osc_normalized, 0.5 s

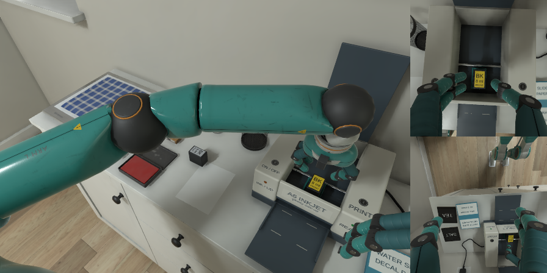R 400 -321 1073, 0 0 -100, 0 100 0, 126, tips 0 -75 146, 12 74 147, -12 74 147. L 604 -170 955, 35 2 -94, 0 -100 -2, 44, tips 0 31 145, 12 -30 146, -12 -30 147. Camera 179 -197 1422, 56 44 -70, 58 -81 -5

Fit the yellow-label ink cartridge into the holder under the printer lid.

[0.000, 0.000, 0.000, 0.000, 0.000, 0.000, -1.00, 0.000, 0.000, 0.000, 0.000, 0.000, 0.000, 0.000, 0.000, 0.000, -0.154, 0.238, 0.287, 0.000, 0.000, 0.000, 0.30, 0.000, 0.000, 0.000, 0.000, 0.000, 0.000, 0.000, 0.000, 0.000]
